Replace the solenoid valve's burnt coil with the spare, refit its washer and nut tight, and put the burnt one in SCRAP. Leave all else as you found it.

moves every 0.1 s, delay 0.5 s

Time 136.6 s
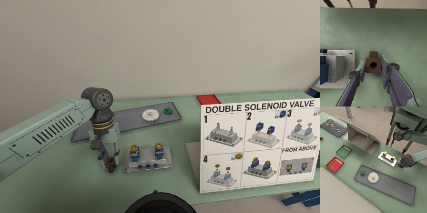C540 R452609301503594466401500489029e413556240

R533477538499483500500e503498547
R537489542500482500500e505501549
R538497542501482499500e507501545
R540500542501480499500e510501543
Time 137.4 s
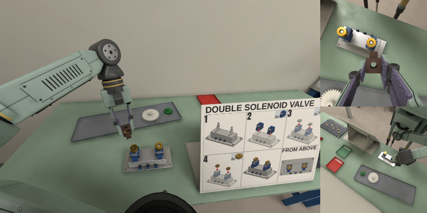C540 R469583321515594469412499453029e418544259

R546501534501477500500e516508535
R548501534501476500500e517512537
R548500533501476499500e519512536
R549500534501476499500e523508534
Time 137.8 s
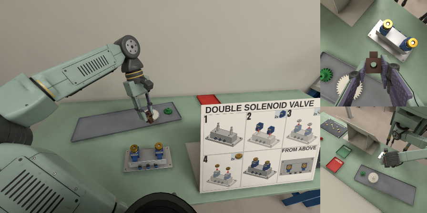C540 R490583340525594476433499426029e425544282

R548500533501477500500e526506533
R548501533501477500500e528504531
R548501533501477499500e531499528
R548501534501477499500e534502528
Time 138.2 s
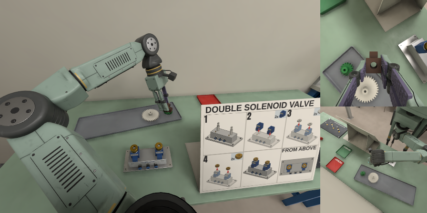C540 R508583353531594485458499409029e431546293

R548500533501478500500e537501526
R548501533501479500500e541497524
R547500533502479500500e543502524
R548500534502480500500e547503522
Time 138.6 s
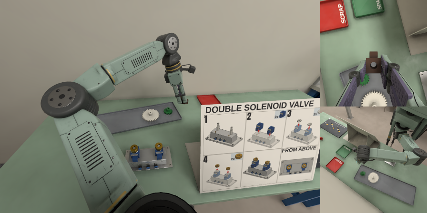C540 R528583367534594496491499400029e442549308

R549501534501481500500
R548502533501483500500
R546506531502484499500
R539519528502486500500
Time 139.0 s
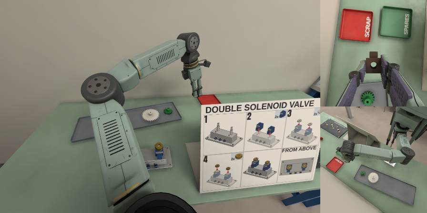C540 R551583383533594508527499404029e464549323

R530532522501488500500
R518533513501491500500
R506525506502494500500
R501513502
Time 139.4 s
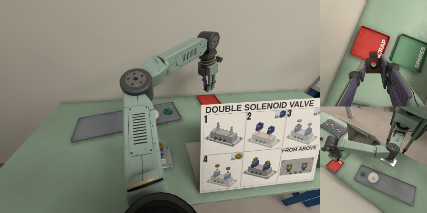C540 R572584397530594516550498413029e487549329

hold
R500501500
hold
R499502500
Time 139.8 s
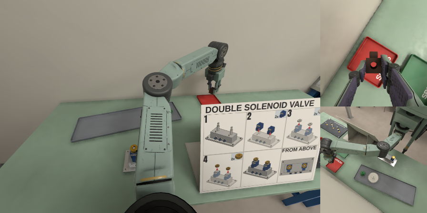C540 R580596403527594521562500421029e496554332

R499511500
R500521500
R500528500
R500528500
R500521500
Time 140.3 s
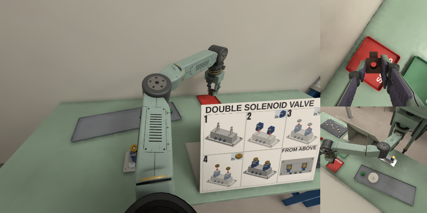C540 R580598403527594521562500421029e496554332

R500512500
R500505500
hold
hold
